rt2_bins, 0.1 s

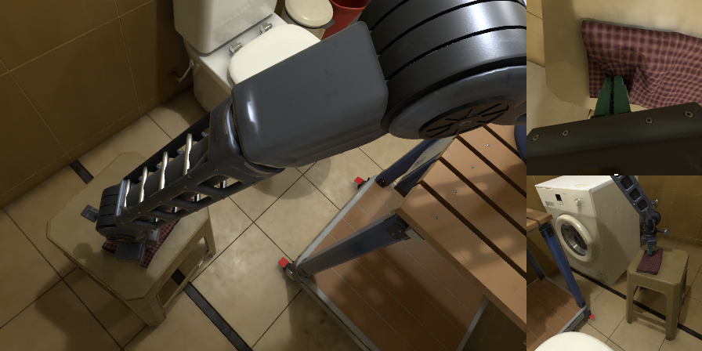R 621 599 519, -2 3 -100, 64 -77 -4, 3. Camera 426 634 1330, 14 -41 -90, -71 -68 20

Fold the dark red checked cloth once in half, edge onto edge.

0 126 130 133 123 124 119 255
